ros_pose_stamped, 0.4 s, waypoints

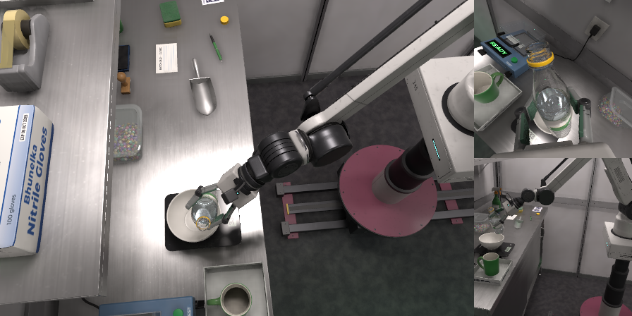R 843 265 1115, 74 29 -61, 61 -67 42, 56. Base. Camera 768 484 1964, -2 -39 -92, -100 9 -1
pose: {position: {x: 0.8432, y: 0.2653, z: 1.1146}, orientation: {x: 0.801, y: 0.404, z: 0.440, w: 0.043}}
gripper: {position: 0.0561}
base: {forward: 0.0000, left: 0.0000, turn_left: 0.000}

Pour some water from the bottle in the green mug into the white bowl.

pose: {position: {x: 0.8734, y: 0.1522, z: 1.0746}, orientation: {x: 0.783, y: 0.449, z: 0.379, w: 0.205}}
gripper: {position: 0.0479}
base: {forward: -0.0004, left: 0.0000, turn_left: 0.000}
